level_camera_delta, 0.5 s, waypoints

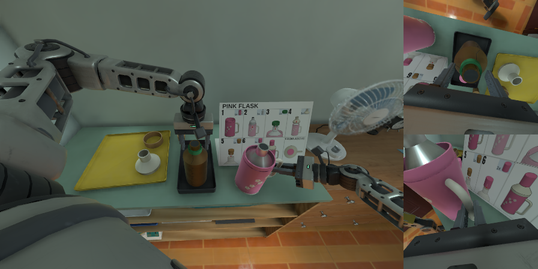R 294 465 305, -74 47 48, 54 0 84, 14. L -24 344 314, 0 100 0, -100 0 0, 69. Base. Head 28 43. Camera 565, 0 68 73, 100 0 0

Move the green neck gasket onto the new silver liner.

R500503499500500500486 L501506500500500500460 B500500500 E499500
